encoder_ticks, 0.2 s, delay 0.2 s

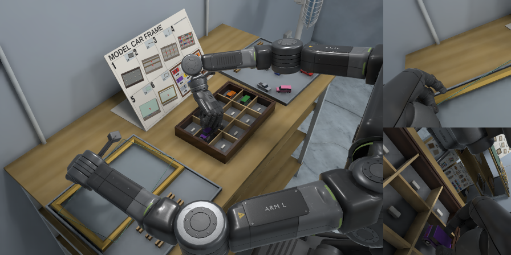R joints 81 4 -82 39 116 -102 -142, 509 -3 55, 2 35 -94, -99 13 3, 5, tips 15 34 124, 15 62 125, 7 45 63, -10 42 56, -22 42 51. L joints 84 46 -84 53 102 -48 2, 671 353 95, -2 -31 -95, -100 5 0, 55, tips 15 1 124, 15 -94 125, 6 -44 74, -10 -40 66, -22 -39 60. Torso joints 265. Base. Camera 129 701 868, 38 -60 -71, -85 -52 -1
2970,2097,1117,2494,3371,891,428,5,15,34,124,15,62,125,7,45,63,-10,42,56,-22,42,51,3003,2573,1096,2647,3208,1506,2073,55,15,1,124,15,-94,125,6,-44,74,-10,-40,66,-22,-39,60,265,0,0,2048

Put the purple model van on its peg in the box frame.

2949,2085,1116,2464,3355,899,400,0,16,47,119,17,50,121,7,45,63,-11,42,57,-22,42,51,3003,2573,1096,2647,3208,1507,2073,55,15,1,125,15,-95,126,6,-43,73,-10,-40,66,-21,-39,60,265,0,0,2048
